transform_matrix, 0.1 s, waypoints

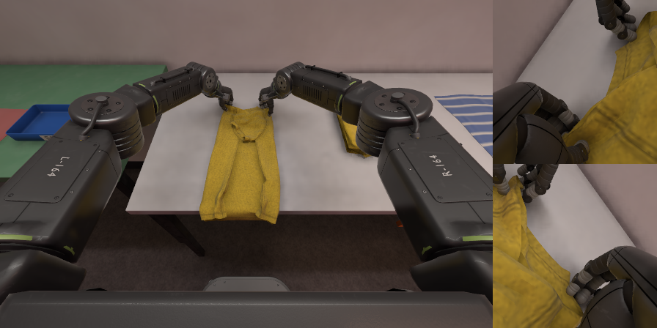R 718 -73 835, 0 0 -100, 91 42 0, 35, tips 12 14 104, 18 61 105, 3 61 105, -11 61 102, -23 64 91. L 725 77 833, 1 0 -100, -89 45 0, 3, tips 14 -36 101, 18 -52 104, 4 -51 104, -11 -51 103, -23 -53 92. Base. Head 0 54. Camera 127 0 1310, 58 0 -82, 0 -100 0
right matrix: -0.425 0.905 -0.001 0.718 0.905 0.425 -0.002 -0.073 -0.002 -0.002 -1.000 0.835; gripper: 0.035; thumb: 0.012 0.014 0.104; index: 0.018 0.061 0.105; middle: 0.003 0.061 0.105; ring: -0.011 0.061 0.102; little: -0.023 0.064 0.091
left matrix: -0.446 -0.895 0.005 0.725 -0.895 0.446 0.003 0.077 -0.005 -0.003 -1.000 0.833; gripper: 0.003; thumb: 0.014 -0.036 0.101; index: 0.018 -0.052 0.104; middle: 0.004 -0.051 0.104; ring: -0.011 -0.051 0.103; little: -0.023 -0.053 0.092
base: 0.000 0.000 0.000
head: 0.002 0.950

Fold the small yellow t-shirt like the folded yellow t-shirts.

right matrix: -0.433 0.901 0.001 0.718 0.901 0.433 -0.001 -0.074 -0.001 0.000 -1.000 0.833; gripper: 0.028; thumb: 0.012 0.018 0.104; index: 0.018 0.056 0.105; middle: 0.003 0.057 0.105; ring: -0.011 0.055 0.102; little: -0.023 0.058 0.091
left matrix: -0.452 -0.892 0.005 0.724 -0.892 0.452 0.002 0.077 -0.004 -0.003 -1.000 0.833; gripper: 0.001; thumb: 0.014 -0.043 0.098; index: 0.018 -0.044 0.102; middle: 0.004 -0.048 0.103; ring: -0.011 -0.048 0.102; little: -0.023 -0.050 0.092
head: 0.005 0.942
